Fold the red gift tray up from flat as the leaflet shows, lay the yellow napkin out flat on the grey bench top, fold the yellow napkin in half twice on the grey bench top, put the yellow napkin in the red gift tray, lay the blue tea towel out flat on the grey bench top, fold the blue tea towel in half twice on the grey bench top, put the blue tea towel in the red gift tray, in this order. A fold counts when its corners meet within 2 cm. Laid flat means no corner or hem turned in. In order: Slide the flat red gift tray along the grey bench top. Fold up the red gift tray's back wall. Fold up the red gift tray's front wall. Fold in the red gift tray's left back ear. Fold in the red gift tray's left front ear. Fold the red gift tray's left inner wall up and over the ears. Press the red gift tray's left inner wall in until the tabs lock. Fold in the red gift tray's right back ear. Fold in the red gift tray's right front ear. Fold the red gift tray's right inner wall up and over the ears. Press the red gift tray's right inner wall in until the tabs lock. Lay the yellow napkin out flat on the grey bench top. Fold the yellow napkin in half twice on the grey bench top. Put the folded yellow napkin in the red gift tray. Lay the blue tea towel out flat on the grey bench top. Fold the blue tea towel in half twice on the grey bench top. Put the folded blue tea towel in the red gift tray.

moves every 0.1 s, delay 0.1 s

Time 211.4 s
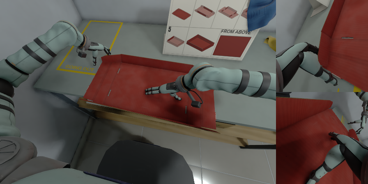C563 R528616299501600502403501524081t513468588i522622580m501627588e614557263 L450604350492600494426490434081t513510603i518412605m503410605e387562282 E512548

L500496484501506498500i500498499
L502496484501506499500
L504496485500506499500
L506497485500506498500i501497499
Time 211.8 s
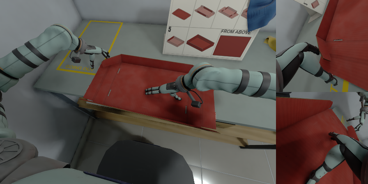C563 R528616299501600502403501524081t513468588i522622580m501627588e614557263 L450603343494600497420493441081t513510603i517413605m503410605e383560278 E512548

L507497486501506498500
L509498487501505498500i501496499
L511497489501505498500i501497499
L512497490500505499500
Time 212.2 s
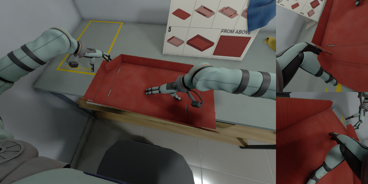C563 R528616299501600502403501524081t513468588i522622580m501627588e614557263 L453602338497600499415497447081t513510603i518410604m503410605e382560276 E512548

L512498492500504499500
L508499495
Li500501500
L501499500
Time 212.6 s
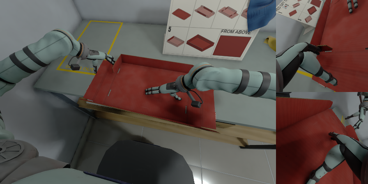C563 R528616299501600502403501524081t513468588i522622580m501627588e614557263 L457602335498600499413498451081t513510603i518409603m503410605e382561277 E512548

hold
L501499500
L503499499
L505499498500501499500
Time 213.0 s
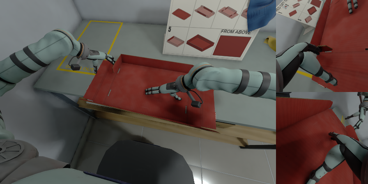C563 R528616299501600502403501524081t513468588i522622580m501627588e614557263 L457602335498600499413498451081t513510603i518410604m503410605e382561277 E512548

L506499498501502499500i500500501
L506499498
L506499498500501500500
L506499499500502500500i500501500
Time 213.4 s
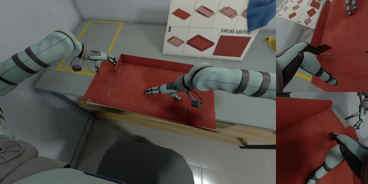C563 R528616299501600502403501524081t513468588i522622580m501627588e614557263 L460601334499600500412499453081t513510603i518412605m503410605e383562277 E512548

L506499499
L506500499500501500500
L506500499500501500500i501496499
L506500499500501500500i501495498
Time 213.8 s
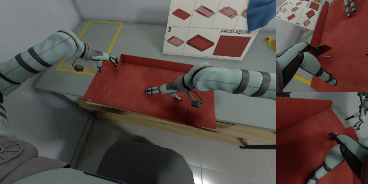C563 R528616299501600502403501524081t513468588i522622580m501627588e614557263 L462602333499600500411499455081t513510603i517415605m503410605e384563278 E512548

L506499500500502500500
L506499500
L507499500499501500500i500496499
L507499500499501500500i500497499
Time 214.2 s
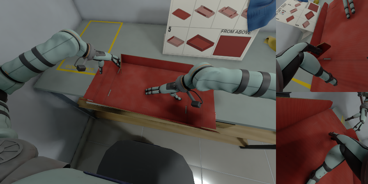C563 R528616299501600502403501524081t513468588i522622580m501627588e614557263 L465602333499600499410499457081t513510603i518413605m503410605e386564280 E512548

L506499501500501500500
L506500501501502500500
L506500501
L506500501500501500500
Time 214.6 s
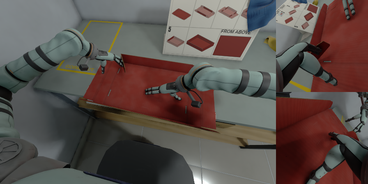C563 R528616299501600502403501524081t513468588i522622580m501627588e614557263 L467602334499600500409499459081t513510603i518411604m503410605e387565282 E512548

L506499501500501500500e506507505
L506499502500501500500
L506500502500502500500
L506500502
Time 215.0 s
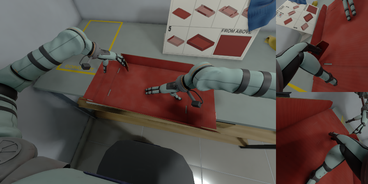C563 R528615298501600502403501524081t513468588i522622580m501627588e614556263 L469602334499600500408499461081t513510603i518410604m503411605e389566284 E512548

L506500502500501500500
L506500502500501500500m501499500
L505500502500501500500
L505500503
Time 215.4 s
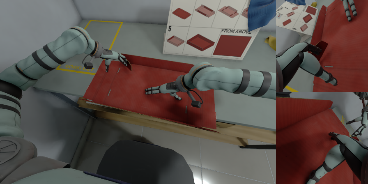C563 R528615298501600502403501524081t513468588i522622580m501627588e614557263 L472602335499600500407499462081t513510603i518410604m504410605e391568285 E512548

L505499503
L505499503
L504500502
hold
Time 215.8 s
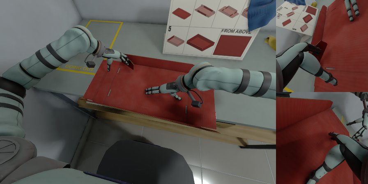C563 R528615298501600502403501524081t513468588i522622580m501627588e614557263 L473602336499600500407499462081t513510603i518410604m504410605e393568287 E512548

hold
L504500502m499500500
L507501504
L507502505
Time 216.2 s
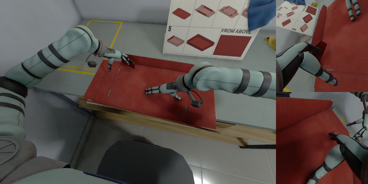C563 R528616298501600502403501524081t513468588i522622580m501627588e614557263 L475603337499600500407499462081t513510603i518410604m504410605e394568287 E512548

L506501505
L504500503
L501499500
L494498495m500500499
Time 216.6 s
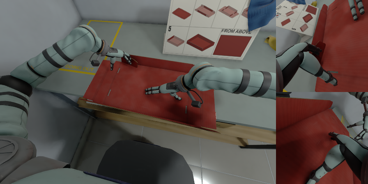C563 R528615298501600502403501524081t513468588i522622580m501627588e614557263 L476603339499600500407499462081t513510603i518410604m503410605e396570289 E512548

L487496491
L477494489500498500500
L469492489499495500500
L468487493499493500500m500500501
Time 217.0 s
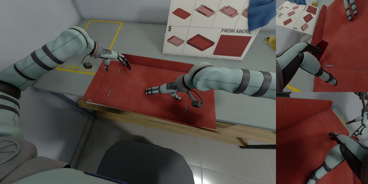C563 R528615298501600502403501524081t513468588i522622580m501627588e614557263 L467601334499600500409499459081t513510603i518410604m503411605e387565282 E512548

L470483497500493500500
L475483497501499497500
L480485495502505494500
L483487491503508491500
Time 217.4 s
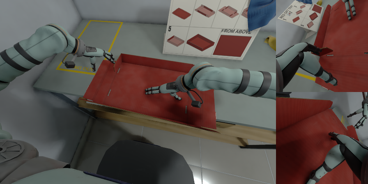C563 R528616298501600502403501524081t513468588i522622580m501627588e614557263 L455594332504600502410505457081t513510603i518410604m503411606e379557273 E512548

L484487489504509490500
L485488488504510490500e491507478
L487489486504510490500
L491490480503509490500
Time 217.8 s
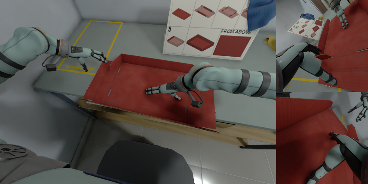C563 R528616299501600502403501524081t513468588i522622580m501627588e614557263 L449589327521598507407522471081t513510603i518410604m503411606e374559263 E512548

L495491473502509489500
L497492467502508489500
L499493464502508489500
L501494462502508489500
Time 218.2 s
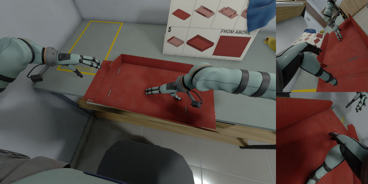C563 R528616299501600502403501524081t513468588i522622580m501627588e614557264 L448585314537592508409538484081t513510603i518410604m503411606e372567249 E512548

L501495462501508490500
L501500462500506493500
L501504463500504495500
L500508465
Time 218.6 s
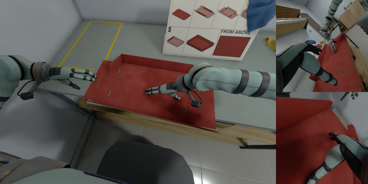C563 R528616299501600502403501524081t513468588i522622580m501627588e614557264 L448585297548587506413549492081t513510603i518410604m503411606e372574234 E512548

L500514468
L502522478
L503527489
L503525496
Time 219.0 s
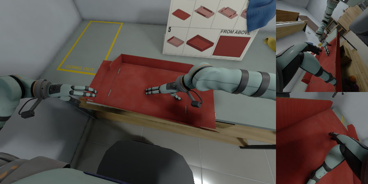C563 R528616299501600502403501524081t513468588i522622580m501627588e614557264 L448594288549587506413550492081t513510603i518410604m503411606e375580223 E512548

L502519499
L501510499
L501503499
hold
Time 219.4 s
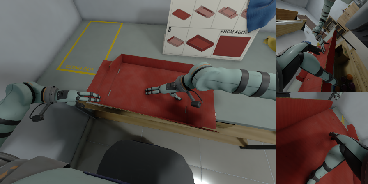C563 R528616299501600502403501524081t513468588i522622580m501627588e614557264 L448600287549587505413549492081t513510603i518410604m503411606e377583221 E512548

hold
L505503510
L509506520
L507502521
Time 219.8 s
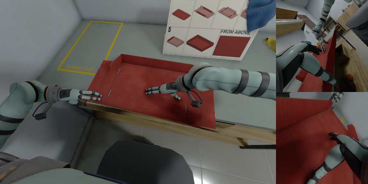C563 R528616299501600502403501524081t513468588i522622580m501627588e614557264 L450601290549587505413549493081t513510603i518410604m503411606e377583224 E512548

L505496517
L506493515
L507492515
L509493515
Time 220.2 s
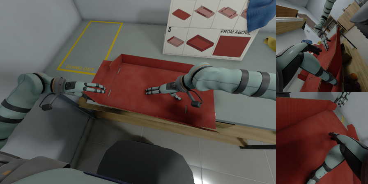C563 R528616299501600502403501524081t513468588i522622580m501627588e614557264 L453600299549587505413549492081t513510603i518410604m503411606e377584235 E512548

L512493514
L514493512
L516493511
L517493509
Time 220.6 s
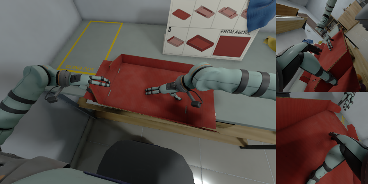C563 R528616299501600502403501524081t513468588i522622580m501627588e614557264 L458597304549587505413549492081t513510603i518410604m503411606e378584244 E512548

L516494507
L517495505
L518497504
L519497502
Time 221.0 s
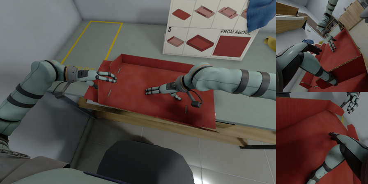C563 R528616299501600502403501524081t513468588i522622580m501627588e614557264 L466595307549587505413549492081t513511603i518410604m503411606e380585251 E512548

L519497499
L519498497
L519499495
L518499493
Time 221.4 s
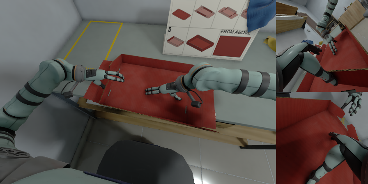C563 R528616299501600502403501524081t513468588i522622580m501627588e614557264 L473595306549587505413549492081t513511603i518410604m503411606e381585254 E512548

L517499491
L515500490
L514501489
L511503489
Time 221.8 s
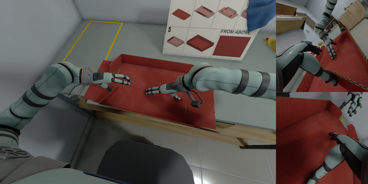C563 R528616299501600502403501524081t513468588i522622580m501627588e614557264 L481596301549587505413549492081t512511603i518410604m503411606e384587257 E512548

L509503490
L507502490
L505501492
L503501495
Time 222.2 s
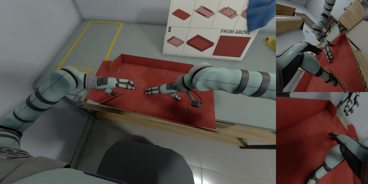C563 R528616299501600502403501524081t513468588i522622580m501627588e614557264 L483597297549587505413549492081t512511603i518410604m503411606e384589256 E512548

hold
L501499500t501500500
hold
hold
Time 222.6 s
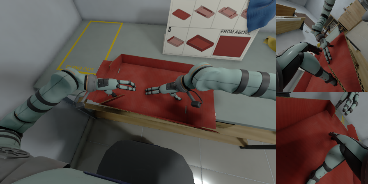C563 R528616299501600502403501524081t513468588i522622580m501627588e614557264 L484597297549587505413549492081t513511603i518410604m503411606e384589256 E512548

L501500497t501499500
L503502494
L503502494
L501500496
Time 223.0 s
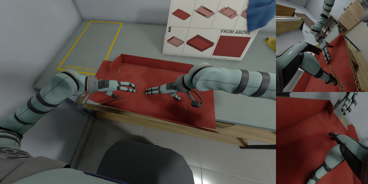C563 R528616299501600502403501524081t513468588i522622580m501627588e614557264 L485598295549587505413549492081t513510603i518410604m503411606e384590255 E512548

L500498501
L498496508
L492494516
L486493521e498495506
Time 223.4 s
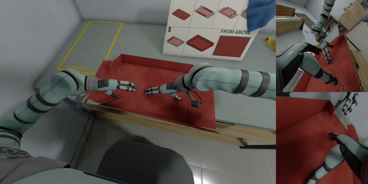C563 R528616299501600502403501524081t513468588i522622580m501627588e614557264 L483597298549587505413549492081t513510603i518410604m503411606e384588256 E512548

L479493521t500501500
L474495519
L470498513
L470501507
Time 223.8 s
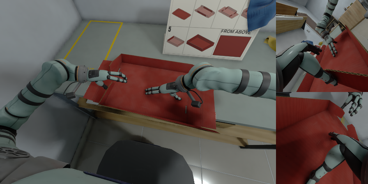C563 R528616299501600502403501524081t513468588i522622580m501627588e614557263 L473594306549587505413549493081t513511603i518410604m503411606e382585256 E512548

L476502502
L482503499
L480505497
L476506496
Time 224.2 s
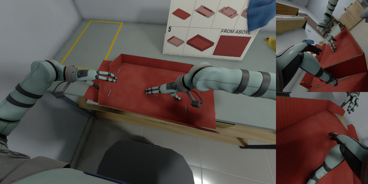C563 R528616299501600502403501524081t513468588i522622580m501627588e614557263 L463596306549587505413550492081t513511603i518410604m503411606e379584249 E512548

L473505496
L472505496
L472505496500499501500
R502509499499498499500 L472504496
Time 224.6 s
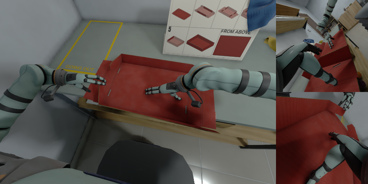C563 R528616299501600502403501524081t513468588i522622580m501627588e614557264 L449599305549587506413549492081t513511603i518410604m503411606e376582239 E512548

R502509498499497499500 L472504496499498500500
R501509498499496500500 L473504496
R501509498499496500500 L478504496500499501500
R501509499499496499500 L484502497500499501500
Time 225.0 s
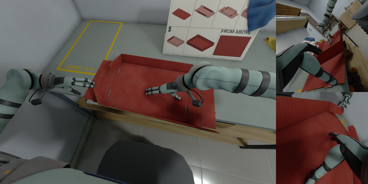C563 R528616299501600502402501520081t515468588i522622580m499626589e614557264 L438600303549587507414550490081t513511603i518410604m503411606e375581233 E512548

R501510498499495499500 L492501498
R501510498499495499500
R501509498499495499500
hold
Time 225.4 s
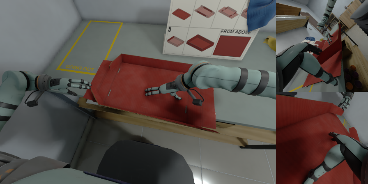C563 R528616299501600502401501516081t518468588i522622580m496626588e614557264 L435601302549587507414549489081t513511603i518410604m503411606e375580231 E512548

hold
L504497500
L507494500
L511492500
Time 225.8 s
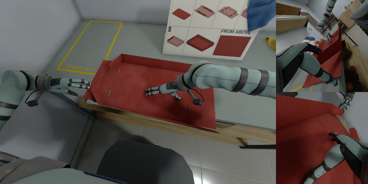C563 R528616299501600502401501515081t518468588i522622580m495626589e614557264 L436600302549587507414549489081t513511603i518410604m503411606e375580231 E512548

L514491501
L512489501
L507486500
L503483499
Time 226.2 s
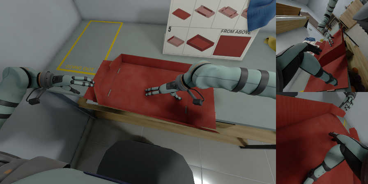C563 R528616299501600502401501515081t518468588i522622580m495626589e614557264 L440596303548587507413549489081t513511603i518410604m503411606e374579234 E512548

L501483499
L501487500
L501490500
L501494500
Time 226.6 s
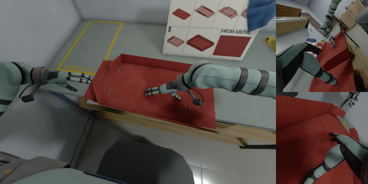C563 R528616299501600502401501515081t518468588i522622580m495626589e614557264 L441590303548587507413549489081t513511603i518410604m503411606e373576234 E512548

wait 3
R502507498
R501505498
R501505498499497499500i500495506m511498502
R501504498m515499500
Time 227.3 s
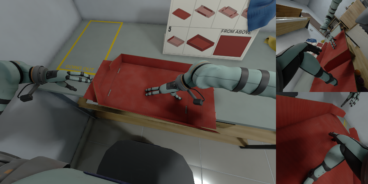C563 R528616299501600502401501515081t518468588i522622580m495625589e614557264 L441590303549587507414549489081t513511603i518410604m503411606e373576234 E512548

Rm515500499
R501503497499497499500m515496501
R501503497499497500500m511493505
R500503497500497500500i500499500m505490509
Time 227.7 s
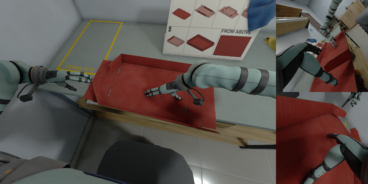C563 R528616298502600501401502513081t517468588i522617585m510627586e614556264 L441589302549587507414549489081t513511603i518410604m503411606e373576234 E512548

R500503497500496500500
R501503496
R501504496500497500500i500501500m487497504
Rm485496506
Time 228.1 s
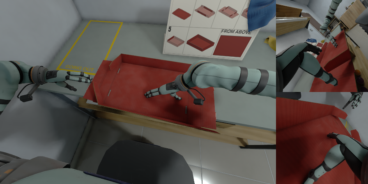C563 R528616297501600501401501511081t516468588i522616585m509626588e614557264 L441589302549587507414549489081t513511603i518410604m503411606e373576234 E512548

Rm485493507
R501504499m487491508
Rm491489509
Rm498493506
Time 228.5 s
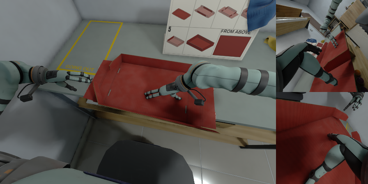C563 R528616297501600502400501508081t514468589i522617585m497626589e614557264 L441589303549587507414549489081t513511603i518410604m503411606e373576235 E512548

R501504500
R501503499499500499500
R501503498
R501503497
